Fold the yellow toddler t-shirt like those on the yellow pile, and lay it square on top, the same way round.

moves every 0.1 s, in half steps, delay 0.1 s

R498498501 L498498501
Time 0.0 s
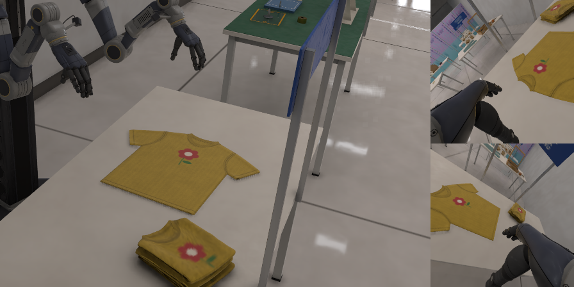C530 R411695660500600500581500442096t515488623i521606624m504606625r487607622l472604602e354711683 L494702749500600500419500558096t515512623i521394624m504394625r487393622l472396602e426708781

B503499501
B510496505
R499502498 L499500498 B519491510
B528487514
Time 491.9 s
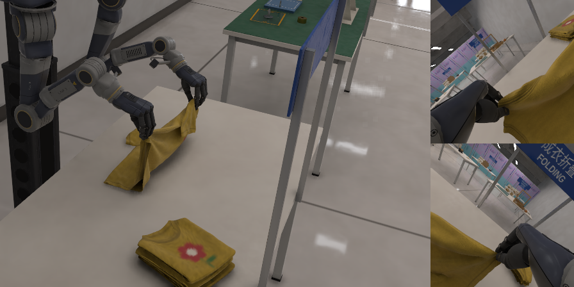C530 R472707618527596493594472478000t513539625i521550625m504549626r488547622l472549609e381717648 L507721701522596484420527553000t517458626i523446627m503454624r487453622l473451609e410715744

R493498504 L494500501 B503500500
hold
R498500501 L498498501
R498500501
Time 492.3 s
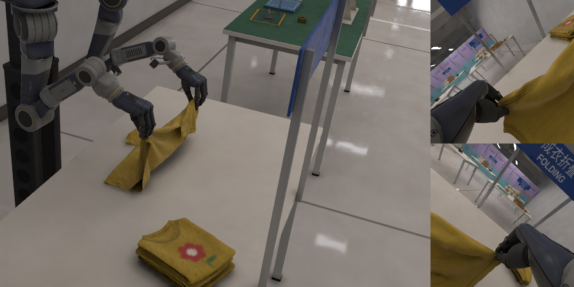C530 R472707618527596493594472478000t513539625i521550625m504549626r488547622l472549609e381717648 L507721700522596484420527553000t517458626i523446627m503454624r487453622l473451609e410715743

L496498502
hold
hold
hold
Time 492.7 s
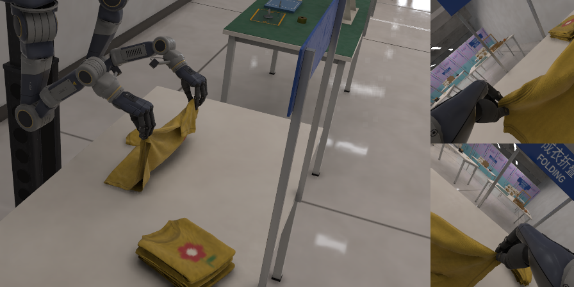C530 R472707618527596493594472478000t513539625i521550625m504549626r488547622l472549609e381717648 L507721700522596484420527553000t517458626i523446627m503454624r487453622l473451609e410715743

hold
hold
hold
hold
hold
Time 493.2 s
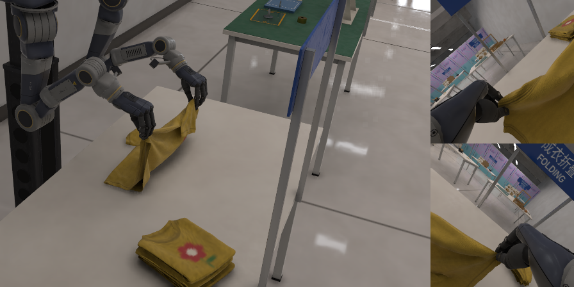C530 R472707618527596493594472478000t513539625i521550625m504549626r488547622l472549609e381717648 L507721700522596484420527553000t517458626i523446627m503454624r487453622l473451609e410715743

hold
R506504499501500502500 L503502501501498502500
R514512497500500504500 L506506499503498505500
R522518496501500506500 L513510498504498507500
R526522494502502508500 L515512499504496507500
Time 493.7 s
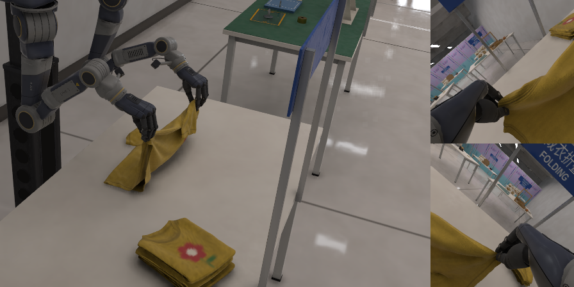C530 R475709617524597494594475478000t513539625i521550625m504549626r488547622l472549609e384717645 L508723700519597486418524552000t517458626i523446627m503454624r487453622l473451609e414716743

R530524492503502510500 L515512499505496506500
R532526493503500510500 L515514499506496508500
R537530493503500510500 L519516497505494511500
R539534492503502510500 L521516497506494513500
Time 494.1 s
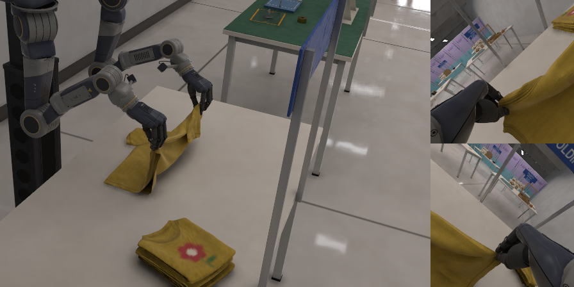C530 R482716615516599496596483477000t513539625i521550625m504549626r488547622l472549609e389717637 L512726700513599491415516550000t517458625i523446627m503454624r487453622l473451609e421717743

R539536490502502513500 L521518497506494513500
R542536490502500513500 L521518497508494512500
R542536490503502514500 L521518497509494513500
R541536489503502516500 L523518498508494516500
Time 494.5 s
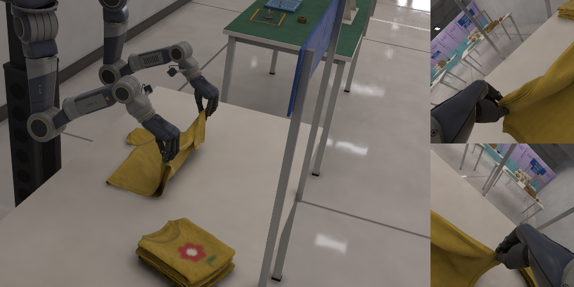C530 R492724613506600498597494476000t513539625i521550625m504549626r488547622l472549609e397714629 L517731699503600497412504546000t517458625i523446627m503454624r487453622l473451609e431717742

R541536489504502518500 L522518496508494521500
R539536490504502518500 L522518494510494524500
R535532490503502516500 L520516495511496522500
R531528491504502513500 L518516496510496520500
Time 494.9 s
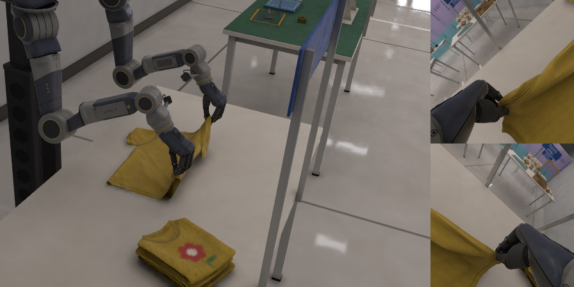C530 R500733610492600501596508474000t513539625i521550625m504549626r488547622l472549609e408710622 L522735698486599505411486542000t517458625i523446627m503454624r487453622l473451609e445715740

R530526492504502513500 L514514497509496518500
R526524494503502512500 L513510498506496517500
R521520497503502510500 L512510497504496513500
R516516497501502506500 L510508497505498511500
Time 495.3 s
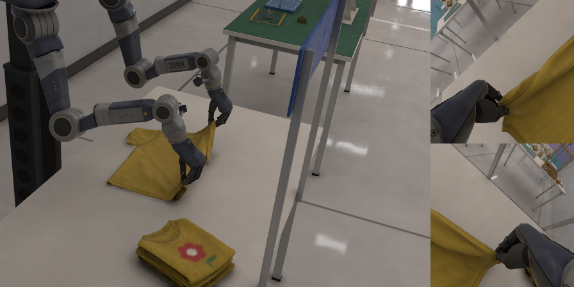C530 R506738609482598505595519473000t513539625i521550625m504549626r488547622l472549609e416706618 L525738697473596510412472538000t517458625i523446627m503454624r487453622l473451609e454712738

R507508496
R500500500500500500500
hold
L498500501
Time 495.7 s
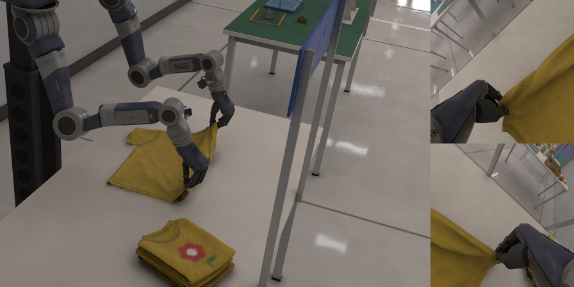C530 R507739608481598505594520473000t513539625i521550625m504549626r488547622l472549609e417705618 L525738697471595511413469538000t517458625i523446627m503454624r487453622l473451609e456711738

R498500501
hold
hold
hold
hold
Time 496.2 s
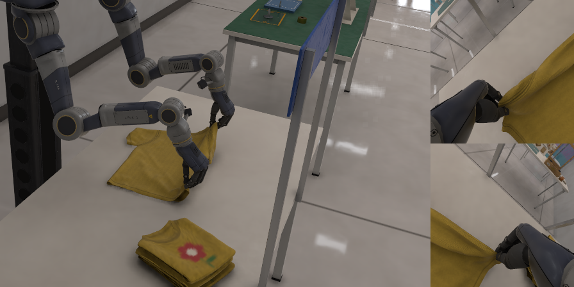C530 R507739608481598505594520473000t513539625i521550625m504549626r488547622l472549609e417705618 L525739697471595511413469538000t517458625i523446627m503454624r487453622l473451609e456711738

hold
L498498501
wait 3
R494498501499500498500 L495498503497500495500
R490500503498500496500 L491500504495500489500
R486502503499500494500 L487500506495498485500
R486502503498498492500 L487500506493498481500
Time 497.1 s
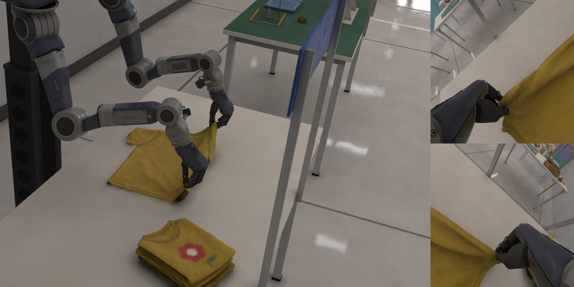C530 R506740608483598504595518473000t513539625i521550625m504549626r488547622l472549609e415707619 L524739697476597509411475538000t517458625i523446627m503454624r487453622l473451609e451713739

R484504503497498490500 L486502507491500478500
R482504504497500488500 L486504507489500474500
R480506505497500488500 L485504505489500472500
R479506503497500488500 L486504507489500472500
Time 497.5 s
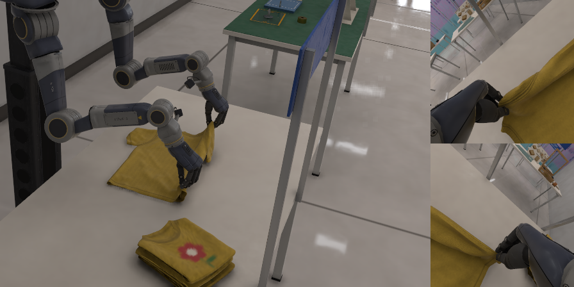C530 R503741609491600502596510473000t513539625i521550625m504549626r488547622l472549609e407711623 L522740698494600501408494539000t517458625i523446627m503454624r487453622l473451609e436717742

R479506503497500488500 L486506507489498472500
R482506504496500487500 L487508504491498473500
R483508506497500486500 L487510504492500475500
R482510504498500487500 L487512506490500476500
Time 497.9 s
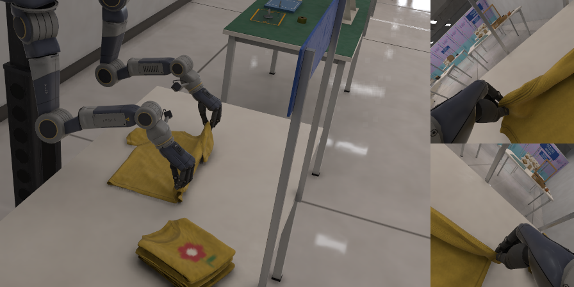C530 R499743610500600499596499473000t513539625i521550625m504549626r488547622l472549609e399714629 L520741699514599493409516538000t517458625i523445627m503454624r487453622l473451609e420717743

R482510504497500490500 L489512505490500476500
R485510505497500490500 L490510503491500478500
R487508504497500490500 L492512502491500482500
R488506503497500490500 L494510501492500484500
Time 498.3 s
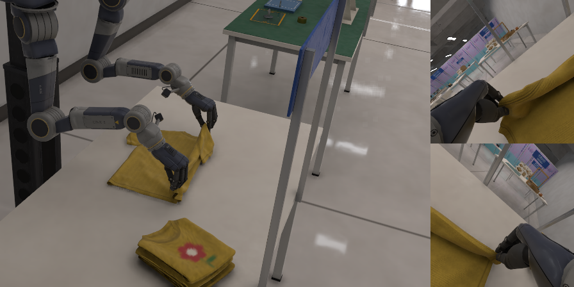C530 R497745611508600497596491473000t513539625i521550625m504549626r488547622l472549609e393716634 L519744700531594486413534536000t517458625i523445627m503454624r487453622l473451609e408714744

R490506503496500493500 L494508501495500485500
R491506504497500495500 L495508503497500488500
R495502503
L498500501499500498500
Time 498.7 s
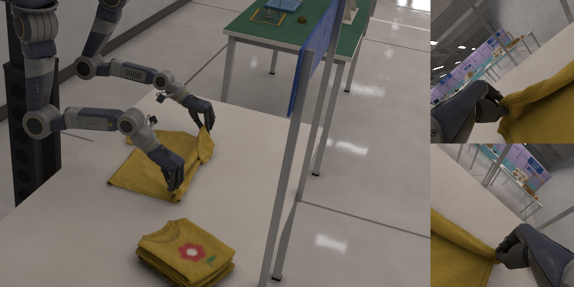C530 R495746611513599495595486474000t513539625i521550625m504549626r488547622l472549609e389717638 L519745700540590483417543535000t517458625i523445627m503454624r487453622l473451609e404713745

hold
hold
hold
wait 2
R500500500 L502504499501500506500
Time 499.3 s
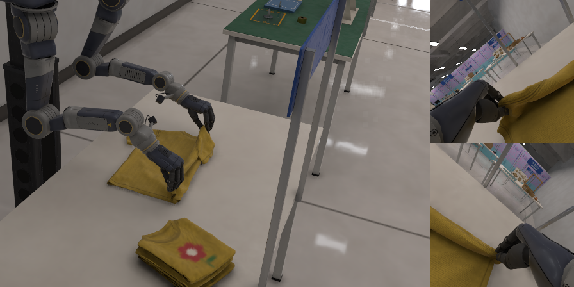C530 R495746611514599495595486474000t513539625i521550625m504549626r488547622l472549609e389717638 L519745700540590483417543535000t517458625i523445627m503454624r487453622l473451609e404713745

R502502499501500502500 L506510499503498512500
R504504500 L511514499507498519500
R504506500501500502500 L513516500509498522500
R504506500501500502500 L513516500509496522500
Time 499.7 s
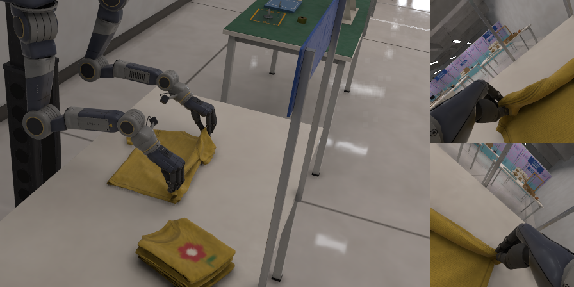C530 R496747611512599496596487473000t513539625i521550625m504549626r488547622l472549609e391716637 L521749700528595488412530536000t517458625i523445627m503454624r487453622l473451609e411715744

R504506498501500502500 L513516498509496522500
R502504499501500502500 L511512499507498519500
R503502501 L509510500505500515500
L504506500503500510500
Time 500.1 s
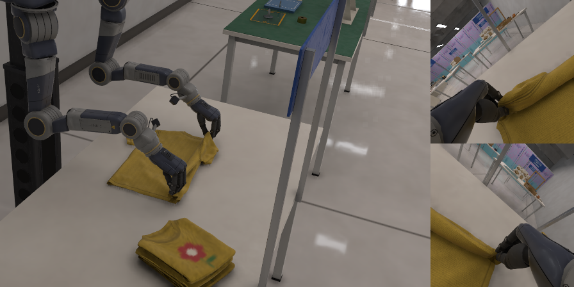C530 R497749611511599496596489473000t513539625i521550625m504549626r488547622l472549609e392716635 L523752700514599494408515535000t517458625i523445627m503454624r487453622l473451609e421717743

R498500501
hold
hold
hold
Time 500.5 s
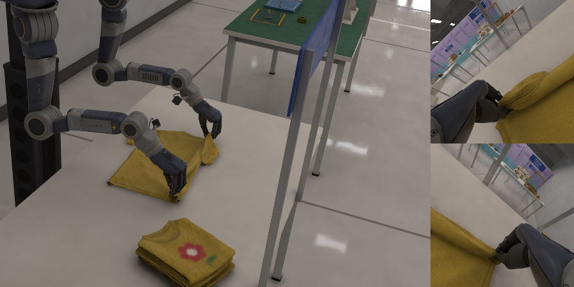C530 R497749611511599496596489473000t513539625i521550625m504549626r488547622l472549609e392716635 L523752700512599494407513535000t517458625i523445627m503454624r487453622l473451609e422717743

L498498501
hold
Lt502467484i496521491
L499498503t501480491i497511495m501499499r499492501l498493502
Lt499506498i498492499m500482502r499479502l497481502
L502498504t499524500i499481500m500474502r498468502l499474501
L502498504t499529499i499477498m500474501r500477500l501477499
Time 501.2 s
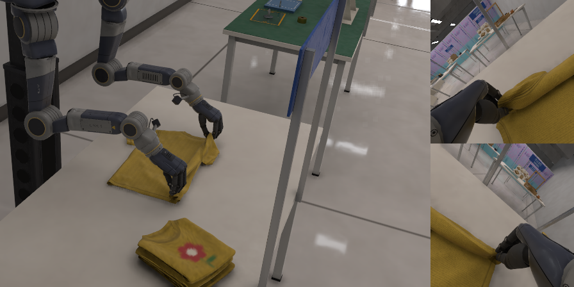C530 R497749611511599496596489473000t513539625i521550625m504549626r488547622l472549609e392716635 L523752700512599494407513535008t516462624i521439626m503440626r486434624l470434611e422717743

L502496504t499525500m502485499r501489498
L499494503t500511499i500492499m501490499r502496498l502493498
L501488502501500502500t500503500m501495500r501498499
L500478500503500505500
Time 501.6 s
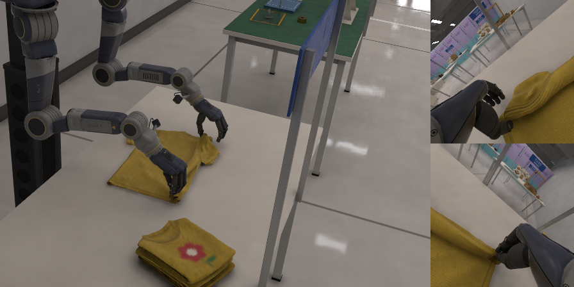C530 R497749611511599496596489473000t513539625i521550625m504549626r488547622l472549609e392716635 L524751700512599494407513535049t515485624i521421625m504422625r487422622l473420609e423717743

L500466500504500507500i500501500l500499500
L502460499504500507500
L503456501502500508500
L503458501502500508500
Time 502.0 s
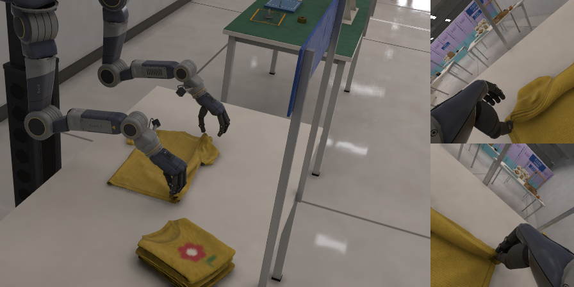C530 R497749611511599496596489473000t513539625i521550625m504549626r488547622l472549609e392716635 L524743700506600497407507536049t515485624i521422625m504422625r487421622l473419609e429717742

L504470498504500507500
L505482496504500509500
L505488491503500512500
L506490486503500512500
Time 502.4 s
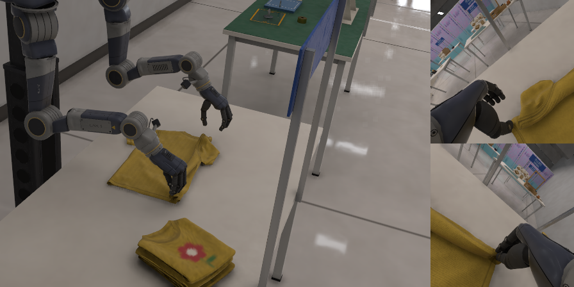C530 R497749611511599496596489473000t513539625i521550625m504549626r488547622l472549609e392716635 L525738699499600499407499535049t515485624i521422625m504422625r487421622l473419609e437716742

L510492480503500512500
L514492473504500513500
L515492466504500513500
L515494463503500512500e558482492
